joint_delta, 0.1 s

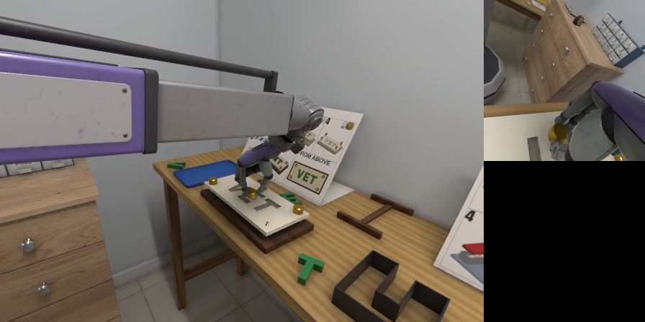R joints -4 83 249 29 -106 -127, 687 123 91, 1 1 -100, -69 73 0, 17, tips 14 29 122, 23 63 123, 6 60 122, -8 28 65, -17 31 56. Torso joints 701. Base. Camera 306 -305 391, 59 73 -36, 78 -62 2

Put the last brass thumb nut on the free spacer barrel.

R528498495456459409485t502513496i499492498m500495498r500500499l500500501 B500500500
